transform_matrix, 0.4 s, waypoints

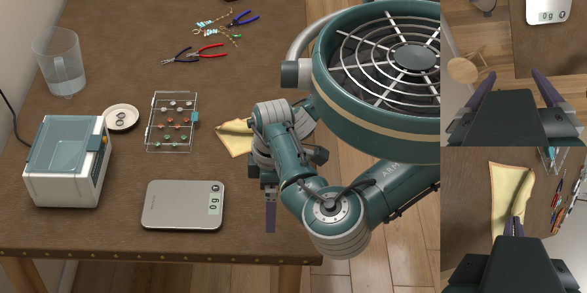R 300 -211 34, 29 -66 -70, 28 -64 72, 2. L 290 129 161, 0 0 -100, 0 -100 0, 80. Camera 304 817 1046, 7 -69 -72, -100 -6 -4
right matrix: 0.916 0.281 0.286 0.300 0.401 -0.637 -0.659 -0.211 -0.003 0.718 -0.696 0.034; gripper: 0.002
left matrix: 1.000 0.000 -0.001 0.290 0.000 -1.000 0.000 0.129 -0.001 0.000 -1.000 0.161; gripper: 0.080

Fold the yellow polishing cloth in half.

right matrix: 0.914 0.303 0.271 0.288 0.406 -0.679 -0.611 -0.183 -0.001 0.669 -0.744 0.027; gripper: 0.000
